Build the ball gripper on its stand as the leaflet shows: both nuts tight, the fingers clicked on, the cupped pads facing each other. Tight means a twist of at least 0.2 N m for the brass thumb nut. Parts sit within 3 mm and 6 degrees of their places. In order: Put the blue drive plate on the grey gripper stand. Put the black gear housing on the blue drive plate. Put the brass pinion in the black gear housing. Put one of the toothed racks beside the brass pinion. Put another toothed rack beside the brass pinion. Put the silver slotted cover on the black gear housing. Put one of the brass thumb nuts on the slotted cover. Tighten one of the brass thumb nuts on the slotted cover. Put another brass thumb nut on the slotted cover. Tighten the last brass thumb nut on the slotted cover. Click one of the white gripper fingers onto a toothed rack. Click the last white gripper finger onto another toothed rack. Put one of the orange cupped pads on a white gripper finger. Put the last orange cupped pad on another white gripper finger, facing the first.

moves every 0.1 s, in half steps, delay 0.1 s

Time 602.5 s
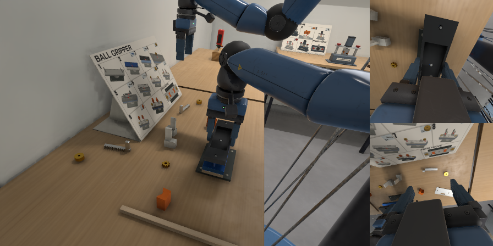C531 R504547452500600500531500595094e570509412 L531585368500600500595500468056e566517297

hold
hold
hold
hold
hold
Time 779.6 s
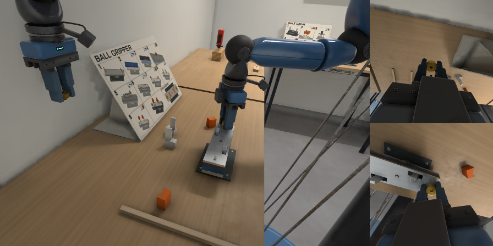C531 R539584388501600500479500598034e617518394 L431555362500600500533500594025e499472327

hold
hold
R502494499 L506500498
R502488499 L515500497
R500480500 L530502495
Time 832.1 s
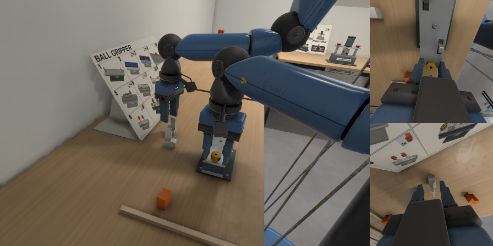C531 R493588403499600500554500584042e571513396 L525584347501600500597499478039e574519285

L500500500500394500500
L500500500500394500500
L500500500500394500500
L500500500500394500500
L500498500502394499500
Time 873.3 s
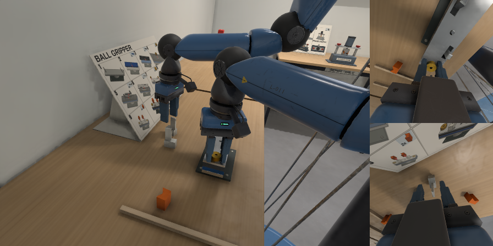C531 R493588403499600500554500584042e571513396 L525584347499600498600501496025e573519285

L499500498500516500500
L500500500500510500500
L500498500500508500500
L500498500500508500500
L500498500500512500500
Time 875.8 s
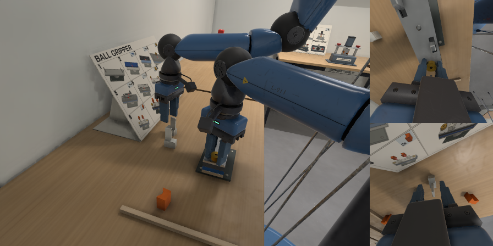C531 R493588403500600500554500584042e571513396 L525584347499600499568500427025e574519284

L502500499499522498500
L502500499500518500500
hold
L502500499500504500500
L502500499500502500497
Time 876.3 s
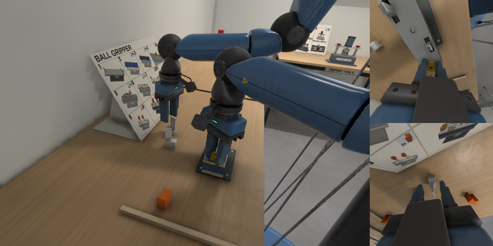C531 R493588403500600500554500584042e571513396 L525584347499600499559500419025e574519284

L502500499500500500497
L502500499500500500497
L502500499500500500497
L502500499500500500497
L502500499500500500497
L502500499500500500497
L502500499500500500497
L502500499500500500497
L502500499500500500497
L502500499500510500497
L500498500501536497497
L500498500501558497500
L500500500500558500500
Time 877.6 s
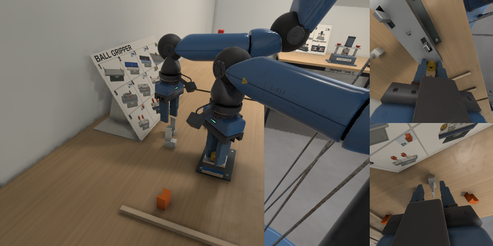C531 R493588403500600500554500584042e571513396 L524584348500600499537500407026e574519284

L502500499500542500500
L502500499500528500500
L500498500499522498500
L500498500499522498500
L500498500500536500500
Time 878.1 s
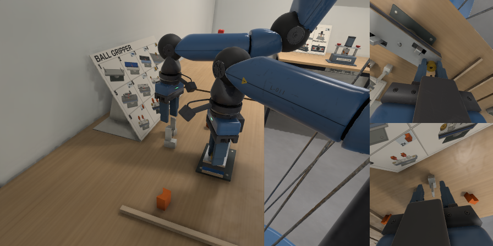C531 R493588403500600500554500584042e571513396 L525584348500600499509499400025e573519285

L500498500500554500500
L500500500500562500500
L500500500500544500500
hold
hold
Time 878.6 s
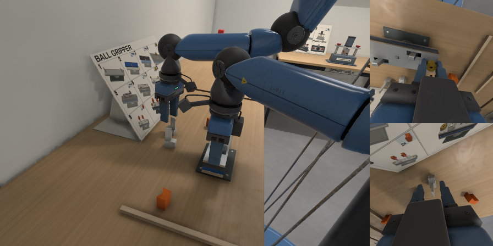C531 R493588403499600500554500584042e571513396 L525584348500600500470499405025e574519285

L500500500500500500515
hold
hold
hold
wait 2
L500498500500482500500
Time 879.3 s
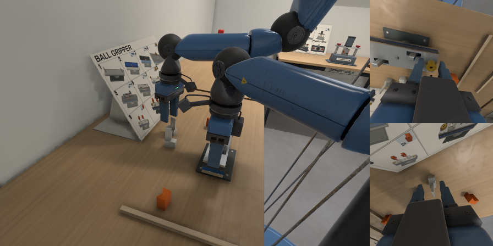C531 R493588403500600500554500584042e571513396 L525584348500600500470499405040e574519285

L500498500500440500500
L500500500501406502500
L501500502499392503500
L503500501499390503500
L500500500501392502500
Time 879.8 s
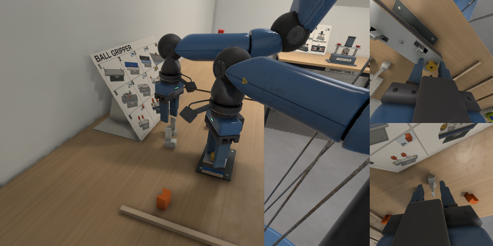C531 R493588403499600500554500584042e571513396 L525584348499600499541500409040e573519285

L500500500501392502500
L500500500500392500500
L502500499500392500500
L500498500501390502500
L500498500499408503500
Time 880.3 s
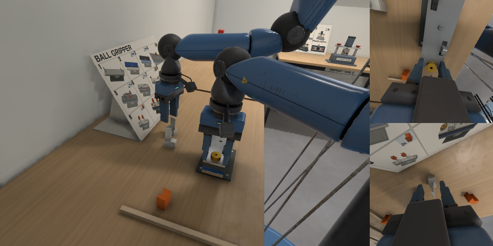C531 R493588403500600500554500584042e571513396 L525584347499600498599501489040e573519285

L502500499500452500500
L502500499500486500500
hold
hold
hold
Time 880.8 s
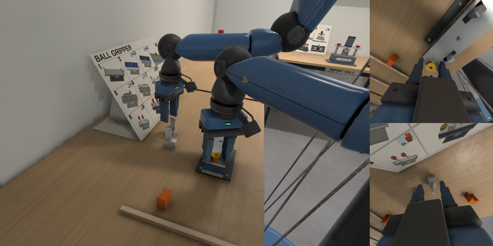C531 R493588403500600500554500584042e571513396 L525584347499600498598502522040e573519285

L500500500500500500497
L500500500500500500497
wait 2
L500500500500500500497
hold
L500498500500500500497
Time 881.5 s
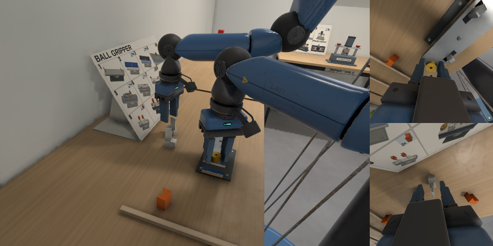C531 R493588403499600500554500584042e571513396 L525584347499600498598502522035e573519285

hold
L500500500500500500497
hold
L500500500500500500497
hold
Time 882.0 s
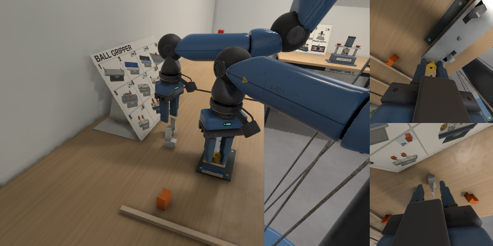C531 R493588403499600500554500584042e571513396 L525584347499600498598502522026e573519285

L500500500500500500497
hold
L500500500500500500497
L500500500500500500497
L500500500500500500497
L500500500500500500497
L500500500500500500497
L500500500500500500497
L500500500500500500497
L500500500500500500497
L500500500500500500497
L500500500500512500497
L500500500500540500497
L500500500499564498500
L500500500499572498500
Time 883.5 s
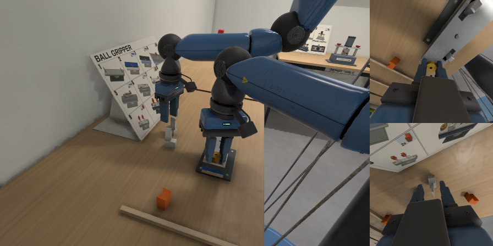C531 R493588403499600500554500584042e571513396 L525584347499600498600501502026e573519285

L500498500500572500500
L499498498500556500500
L500498500500536500500
L500500500501526502500
L500500500500526500500
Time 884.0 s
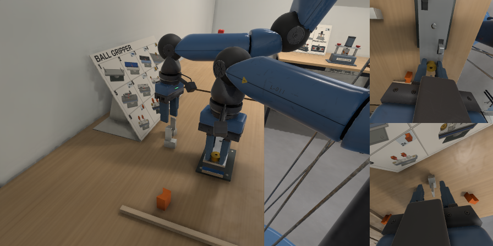C531 R493588403500600500554500584042e571513396 L525584347499600499588500453025e574519284

L500500500500526500500
L500500500500524500500
L500500500500524500500
L500500500500526500500
L500500500500526500500
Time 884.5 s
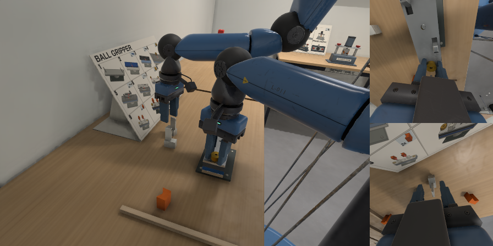C531 R493588403499600500554500584042e571513396 L525584347499600499574500433026e574519284

L500500500500540500500
L500500500499560498500
L500500500499570498500
L500500500502574499500
L500500500500478500500
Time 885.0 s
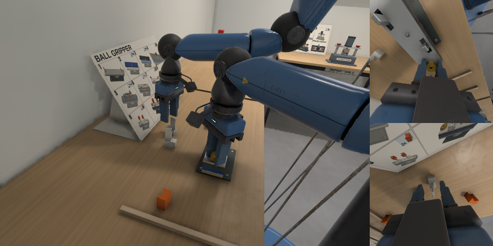C531 R493588403499600500554500584042e571513396 L525584348499600499533500406026e574519284

hold
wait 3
L500500500500500500515
hold
hold
hold
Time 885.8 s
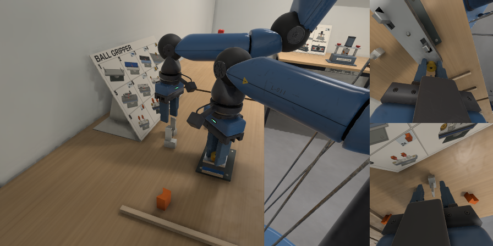C531 R493588403499600500554500584042e571513396 L525584348499600499548500412025e574519284

hold
hold
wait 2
L500500500500482500500
L500500500500440500500
L500500500501406502500
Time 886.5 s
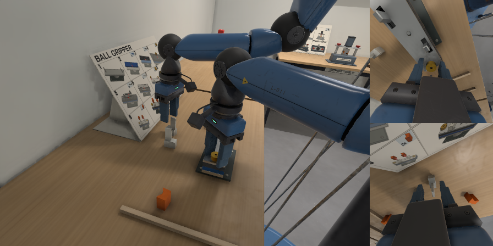C531 R493588403499600500554500584042e571513396 L525584348499600499558500419040e574519285

L500500500499392503500
L500500500499390503500
L500500500501408502500
L501500502502452499500
L501500502500486500500
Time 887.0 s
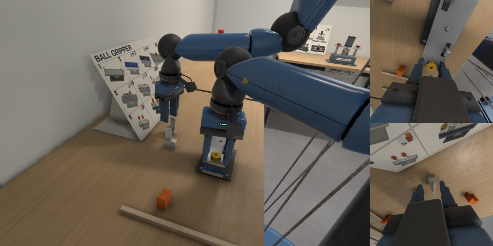C531 R493588403499600500554500584042e571513396 L525584347499600498600501496040e573519285

hold
hold
L500500500
hold
hold
L500500500500500500497
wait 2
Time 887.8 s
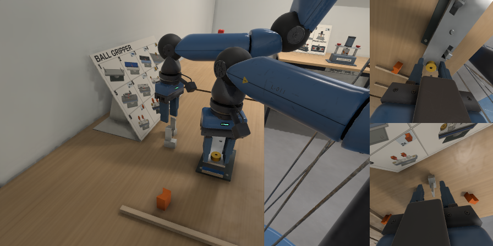C531 R493588403499600500554500584042e571513396 L525584347499600498600501498040e573519285

L500500500500500500497
hold
L500500500500500500497
hold
L500500500500500500497
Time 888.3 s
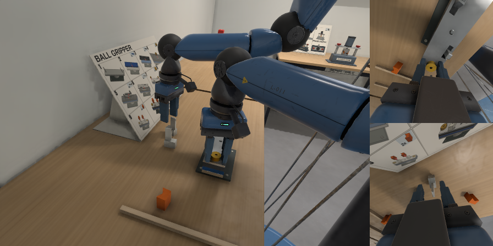C531 R493588403499600500554500584042e571513396 L525584347499600498600501498031e573519285

hold
L500500500500500500497
hold
L500500500500500500497
hold
L500500500500500500497
L500500500500500500497
L500500500500500500497
L500500500500500500497
L500500500500500500497
L500500500500500500497
L500500500500500500497
L500500500500500500497
L500500500500500500497
L500500500500500500497
L500500500500500500497
L500500500500500500497
L500500500500500500497
L500500500500504500497
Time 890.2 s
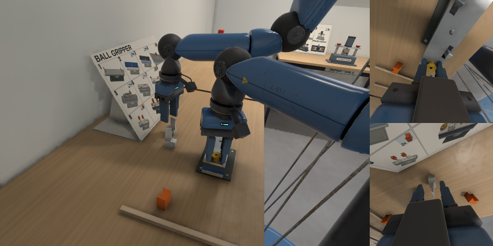C531 R493588403499600500554500584042e571513396 L525584347499600498600501498025e573519285

L500500500500512500497
L500500500500520500500
L500500500500520500500
L500500500500514500500
L500500500500510500500
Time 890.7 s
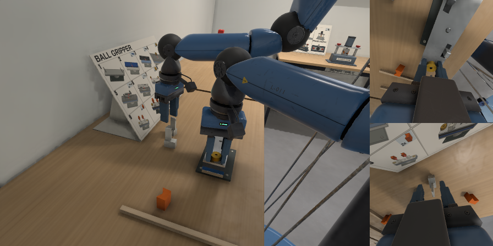C531 R493588403499600500554500584042e571513396 L525584347499600499599501486026e573519285

L500500500500508500500
L500500500500508500500
L500500500500512500500
L500500500500518500500
L500500500500522500500
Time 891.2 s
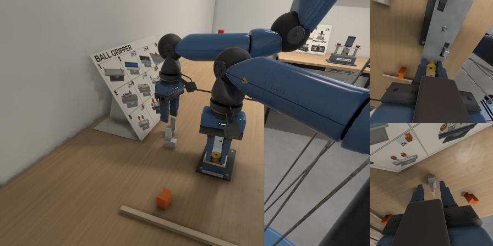C531 R493588403499600500554500584042e571513396 L525584347499600499597501476025e573519285

L499500498500522500500
L499500498500522500500
L500500500500520500500
L500500500500520500500
L500500500500522500497
